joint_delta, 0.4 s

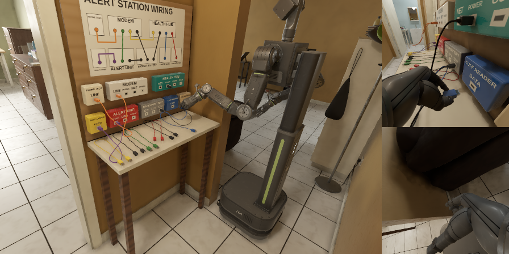R joints -50 43 0 109 97 -33 26, 209 -223 819, -3 94 -33, 70 -21 -68, 81, tips 13 -10 103, 18 89 104, 3 89 105, -11 90 102, -24 88 86. L joints -4 12 4 110 151 72 -75, 488 383 921, 64 3 -76, 2 -100 -3, 3, tips 13 -29 104, 13 -52 105, 6 -38 53, -8 -36 47, -19 -35 43. Torso joints 830. Base. Camera -376 1284 1386, 58 -68 -44, -74 -67 7

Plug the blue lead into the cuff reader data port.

R500500500499501499499500 L555496497423499490496497t502482493i503518493m500500501r500500500l500500500 B500500500
